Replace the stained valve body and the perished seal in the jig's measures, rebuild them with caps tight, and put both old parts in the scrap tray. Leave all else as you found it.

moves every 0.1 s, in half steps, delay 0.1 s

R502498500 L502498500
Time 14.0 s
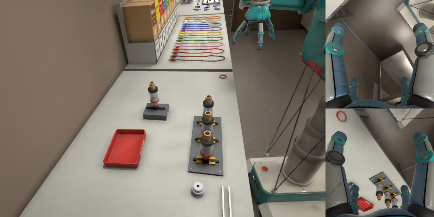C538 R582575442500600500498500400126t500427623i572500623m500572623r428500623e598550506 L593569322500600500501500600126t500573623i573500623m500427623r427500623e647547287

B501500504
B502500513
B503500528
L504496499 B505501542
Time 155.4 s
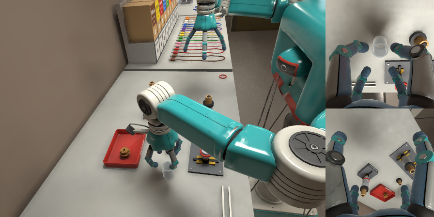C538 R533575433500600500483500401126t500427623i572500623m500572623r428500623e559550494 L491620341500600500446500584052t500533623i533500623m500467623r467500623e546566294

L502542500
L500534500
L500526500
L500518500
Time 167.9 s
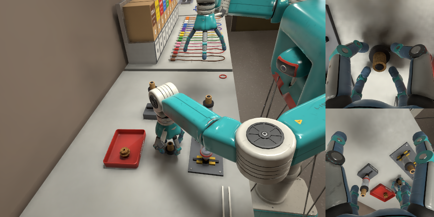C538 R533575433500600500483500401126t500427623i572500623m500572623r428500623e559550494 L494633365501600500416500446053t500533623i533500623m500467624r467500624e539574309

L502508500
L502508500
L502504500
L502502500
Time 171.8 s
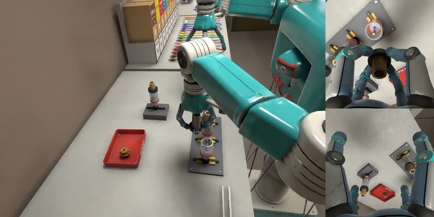C538 R533575433500600500483500401126t500427623i572500623m500572623r428500623e559551494 L517599353500600500501500400033t500523623i523500623m500477623r478500623e550555289

L533510485
L522514491500498500500
L511512496
L506508499
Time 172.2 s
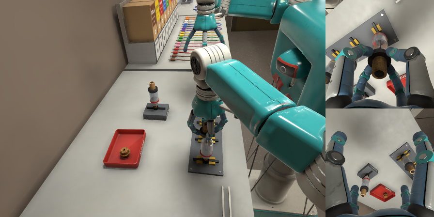C538 R533575433500600500483500401126t500427623i572500623m500572623r428500623e559551494 L522602350500600500504500400033t500523623i523500623m500477623r478500623e553555285

L502502500
hold
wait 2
L502498498
hold
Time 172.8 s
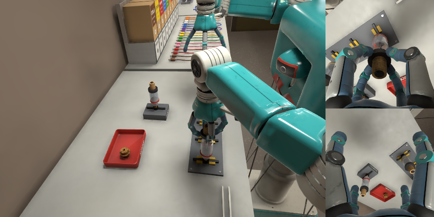C538 R533575433500600500483500401126t500427623i572500623m500572623r428500623e559551494 L522603350500600500504500400033t500523623i523500623m500477623r478500623e553556285

L502500498
L502500498
L502502498
L500504500
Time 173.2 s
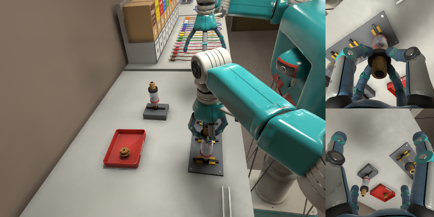C538 R533575433500600500483500401126t500427623i572500623m500572623r428500623e559551494 L522604350500600500504500400033t500523623i523500623m500477623r478500623e553556285

L500506500
L502504498
L503504496
L502504498
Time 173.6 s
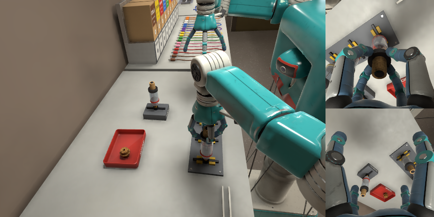C538 R533575433500600500483500401126t500427623i572500623m500572623r428500623e559551494 L522605350500600500504500400033t500523623i523500623m500477623r478500623e553557285

L502506500
L504506501
L502504498
L502502498
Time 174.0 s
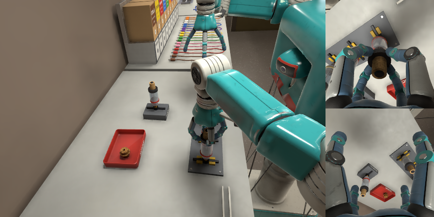C538 R533575433500600500483500401126t500427623i572500623m500572623r428500623e559551494 L522607350501600500504500400033t500523623i523500623m500477623r478500623e553558284

L502502500
L502502500i478501489m501523489r521501490
hold
Li478501489m501523489r521501490
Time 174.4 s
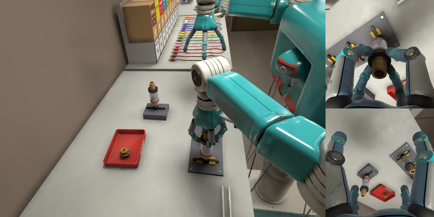C538 R533575433500600500483500401126t500427623i572500623m500572623r428500623e559551494 L522609350500600500504500400032t500523623i523500623m500477623r477500623e553558284

Li478501489m501522489r521501490
Li478501489m501522489r521501490
Li478501489m501523489r521501490
Li478501489m501523489r521501490
L502500500i478501489m501523489r521501490
Li478501489m501523489r521501490
L502502498i478501489m501523489r521501490
Li478501489m501523489r521501490
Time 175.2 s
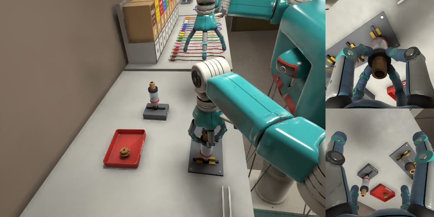C538 R533575433500600500483500401126t500427623i572500623m500572623r428500623e559551494 L522609350500600500504500400032t500523623i523500623m500477623r477500623e553559284

Li478501489m501523489r521502490
Li478502489m501523489r521502490
Li478502489m501523489r521502490
L502500498500502500500i478502489m501523489r521502490
L502500498500510500500i478502489m501523489r521502490
L502500498500520500500i478502489m501523489r521502490
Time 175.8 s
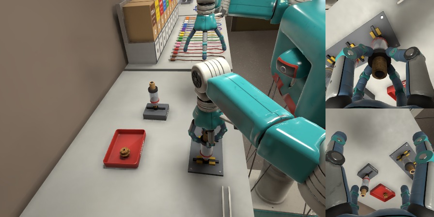C538 R533575433500600500483500401126t500427623i572500623m500572623r428500623e559551494 L522609350500600500503500400032t500523623i523500622m500477623r477500623e554559284

L502500500500532500500i478502489m501523488r521502490
L502500500500544500500i478502489m501523488r521502490
L502498500498558500500i478502489m501523489r521502490
L502498500498568500500i478502489m501522489r521502490
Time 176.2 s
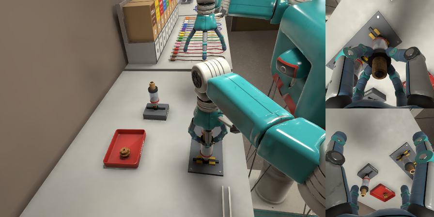C538 R533575433500600500483500401126t500427623i572500623m500572623r428500623e559551494 L522609350500600500476500403032t500523623i523500622m500477623r477500623e553559284

L502500500500580500500i478502489m501522489r521502490
L504500501500590500500i478502489m501522489r521502490
L504500499500594500500i478502489m501522489r521502490
L502500498500594500500i478502489m501522489r521502490
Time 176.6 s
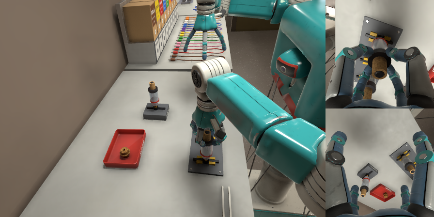C538 R533575433500600500483500401126t500427623i572500623m500572623r428500623e559551494 L522609350500600500425500434032t500523623i523500622m500477623r477500623e553560285

L502500498500596500500i478502489m501522489r521502490
L502500498500596500500i478502489m501522489r521502490
L502500498500594500500i478502489m501522489r521502490
L500500498500594500500i478502489m501522489r521502490
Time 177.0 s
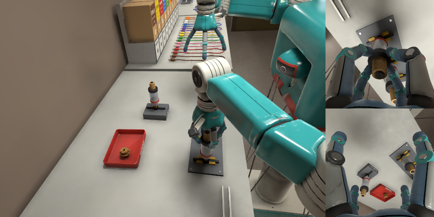C538 R533575433500600500483500401126t500427623i572500623m500572623r428500623e559551494 L522609350500600500400500497032t500523623i523500622m500477623r477500623e553561284

L502500500500596500500i478502489m501522489r521502490e500496500
L502500500500594500500i478502489m501522489r521502490
L502500498500586500500i478502489m501522489r521502490
L502498498500574500500i478502489m501522489r521502490
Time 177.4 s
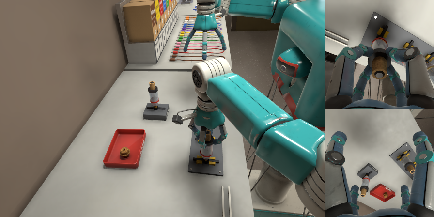C538 R533575433500600500483500401126t500427623i572500623m500572623r428500623e559551494 L522609350500600500421500562032t500523623i523500622m500477623r477500623e553560284

L502498498500562500500i478502489m501522489r520502490
L502500500500552500500i478502489m501522489r521502490
L502500500500538500500i478502489m501522489r521502490
L500500498500526500500i478502489m501522489r521502490
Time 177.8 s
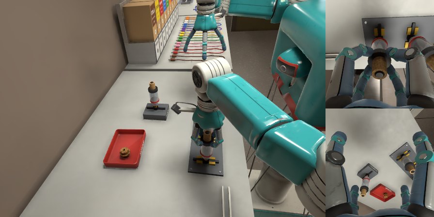C538 R533575433500600500483500401126t500427623i572500623m500572623r428500623e559551494 L522609350500600500454500589032t500523623i523500622m500477623r477500623e553561284

L500500498500514500500i478502489m501522489r520502490
Li478502489m501522489r521502490
Li478502489m501522489r521502490
Li478502489m501522489r521502490
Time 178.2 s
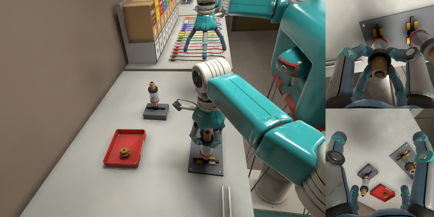C538 R533575433500600500483500401126t500427623i572500623m500572623r428500623e559551494 L522609350500600500462500593032t500523623i523500622m500477623r477500623e553561284

L502500500500502500500i478502489m501522489r521502490
L502500498500510500500i478502489m501522489r521503490
L502500498500520500500i478502489m501522489r520503490
L502500498500532500500i478503489m501522489r520503490
L502500500498544500500i478503489m501522489r520503491
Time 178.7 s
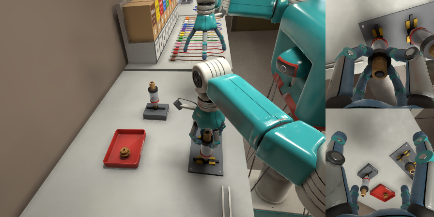C538 R533575433500600500483500401126t500427623i572500623m500572623r428500623e559551494 L522609350500600500473500596032t500523623i523500622m500477623r477500623e553561284

L502498500498558500500i478503489m501522489r520503491
L500498498500568500500i478503489m501522489r520503491
L500500498502580500500i478503489m501522489r521503490
L502498498500590500500i478503489m501522489r521503490
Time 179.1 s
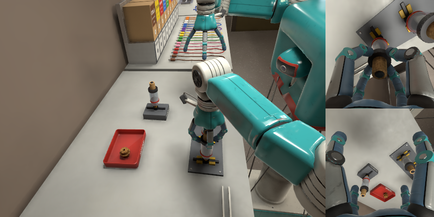C538 R533575433500600500483500401126t500427623i572500623m500572623r428500623e559551494 L522609350500600500517500598032t500523623i523500622m500477623r477500623e553561284

L502498500500596500500i478503489m501522489r521503490
L500498500500596500500i478503489m501522489r521503490
L500498500500596500500i478503489m501522489r521503490
L500498500500596500500i478503489m501522489r521503490
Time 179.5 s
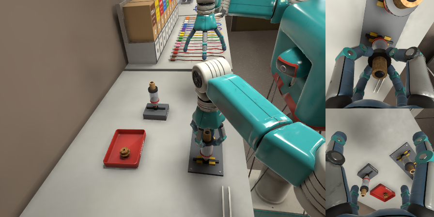C538 R533575433500600500483500401126t500427623i572500623m500572623r428500623e559551494 L522609350500600500577500564032t500523623i523500622m500477623r477500623e553562284

L502498500500596500500i478503489m501522489r521503490
L502496500500596500500i478503489m501522489r521503490e500496500
L502496500500596500500i478503489m501522489r521503490
L500498498500594500500i478503489m501522489r521503490
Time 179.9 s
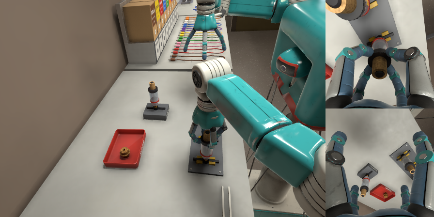C538 R533575433500600500483500401126t500427623i572500623m500572623r428500623e559550494 L522609350500600500600500498032t500523623i523500622m500477623r477500623e553562285

L502498500500586500500i478503489m501522489r521503490
L502498500500576500500i478503489m501522489r521503490
L502498500500564500500i478503489m501522489r521503490
L502498500500552500500i478503489m501522489r521503490
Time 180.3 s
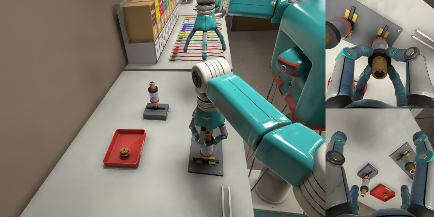C538 R533575433500600500483500401126t500427623i572500623m500572623r428500623e559550494 L522609350500600500581500441032t500523623i523500622m500477623r477500623e553562285

L502498500500540500500i478503489m501522489r521503490
L500498498500528500500i478503489m501522489r521503490
L500498498500514500500i478503489m501522489r521503490
Li478503489m501522489r520503490
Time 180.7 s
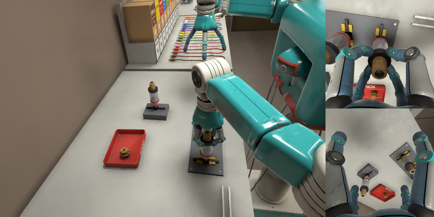C538 R533575433500600500483500401126t500427623i572500623m500572623r428500623e559550494 L522609350500600500563500422032t500523623i523500622m500477623r477500623e553563285

L502498500i478503489m501522489r520503490
Li478503489m501522489r520503490
Lt500488495i483502492m501517492r516503493
Lt500496498i494501498m500506498r506501498
Lt500501500i501500500m500499500r499500500
Lt500502500i502500500m500498500r498500500
Lt500503500i503500500m500497500r497500500
Lt500504500i504500500m500496500r496500500
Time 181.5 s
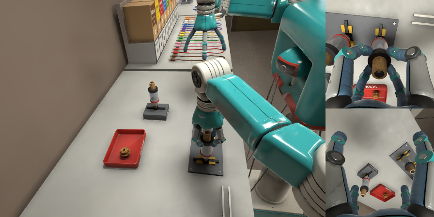C538 R533575433500600500483500401126t500427623i572500623m500572623r428500623e559550494 L522609350500600500562500422037t500525623i526500623m500474623r475500623e553563285

Lt500509500i509500500m500492500r491500500
Li507500500
Lm500495500r494500500
Li502500500m500497500
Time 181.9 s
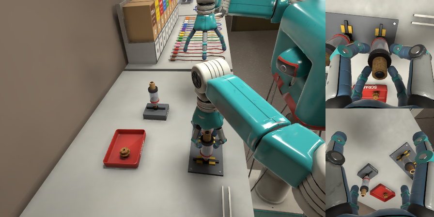C538 R533575433500600500483500401126t500427623i572500623m500572623r428500623e559550494 L522610350500600500563500422053t500533623i533500623m500467623r467500623e553563285

hold
hold
L502496500500498500500
L500496500500490500500
L500496498500478500500
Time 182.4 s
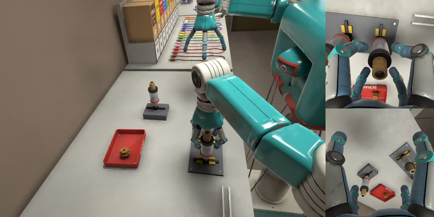C538 R533575433500600500483500401126t500427623i572500623m500572623r428500623e559550494 L522609350501600500565500424055t500534623i534500623m500465623r466500623e553563285

L502496498500462500500
L502494498500448500500
L502496500500436500500
L502496500500424502500
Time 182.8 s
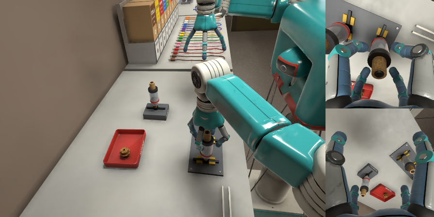C538 R533575433500600500483500401126t500427623i572500623m500572623r428500623e559550494 L522609350501600500588499452055t500534623i534500623m500465623r466500623e553563285

L502498500500410502500
L502496498500398500500e503492496
L502496498500392500500
L502496500500390500500
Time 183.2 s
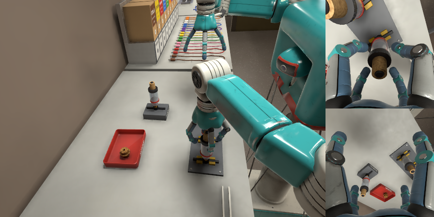C538 R533575433500600500483500401126t500427623i572500623m500572623r428500623e559550494 L522609349500600500597500523056t500534623i534500623m500465623r466500623e553562284

L502498502500392500500
L502496502500392500500
L502496500500392502500
L502496498500392502500
